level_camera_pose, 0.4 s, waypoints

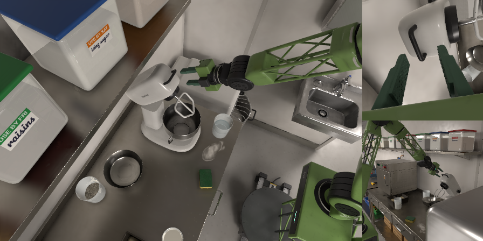R 32 690 566, -75 55 37, 46 83 -30, 46. Base. Camera 1205, 2 88 47, 100 -2 0
R508673391425555537546583470046 B500500500

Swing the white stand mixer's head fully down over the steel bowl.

R505669391424553538548585477046
